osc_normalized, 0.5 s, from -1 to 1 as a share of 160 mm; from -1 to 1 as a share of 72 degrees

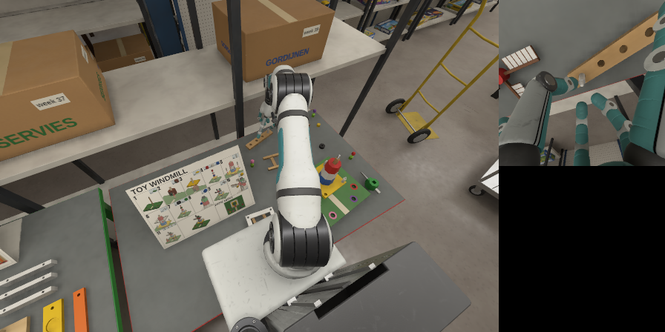R 672 -311 82, 0 -1 -100, 97 26 0, 28, tips 0 -22 147, 113 -37 129, 13 18 146, -13 18 146, -113 -37 129. Base. Camera 6 152 888, 49 -25 -83, -46 -89 0

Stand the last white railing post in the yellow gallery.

[0.001, -0.006, -0.177, 0.007, -0.003, 0.000, 0.65, 0.000, 0.000, 0.000, 0.000, 0.000, 0.000, 0.000, 0.000, 0.000, 0.000, 0.000, 0.000, 0.000, 0.000, 0.000, 0.000, 0.000, 0.000]
